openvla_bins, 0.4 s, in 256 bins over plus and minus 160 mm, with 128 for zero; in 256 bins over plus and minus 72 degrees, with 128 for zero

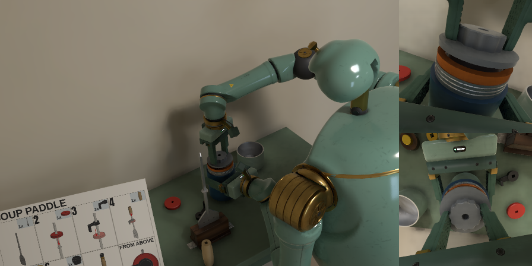R 62 70 1714, 11 80 59, -62 52 -59, 47. L 63 128 1765, -67 -24 70, 72 -47 51, 91. Base. Camera 1223, -10 -80 -59

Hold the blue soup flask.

128 129 129 135 183 169 63 128 128 128 128 128 128 167 128 128 128
